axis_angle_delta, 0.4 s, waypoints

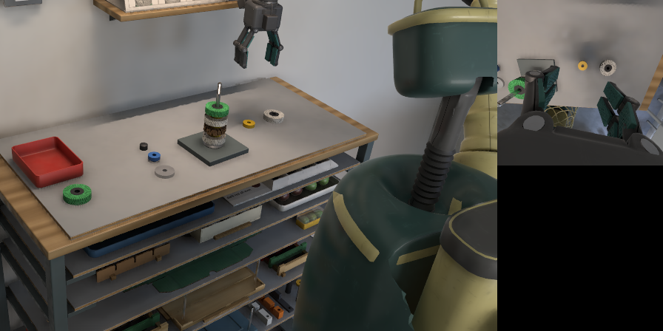R 755 -78 208, 0 0 -100, 0 -100 0, 78. Camera -475 659 756, 73 -45 -52, -46 -88 12

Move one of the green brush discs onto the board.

position: -3.3 5.9 2.4; rotation: -0.77 0.59 -0.23 0.2
